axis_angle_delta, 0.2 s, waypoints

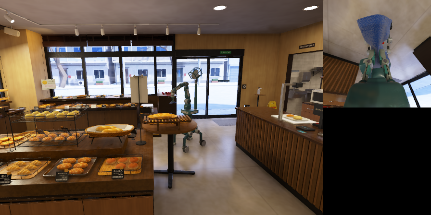R 419 -2 1044, 0 0 -100, 0 -100 0, 8. Base. Camera 2564 2633 1606, -57 -80 -20, -81 58 -2

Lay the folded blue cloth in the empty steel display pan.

position: 0.0 0.0 0.0; rotation: 0.09 -0.28 -0.95 0.1; gripper: 0.6
base: 5.6 -2.5 -4.1
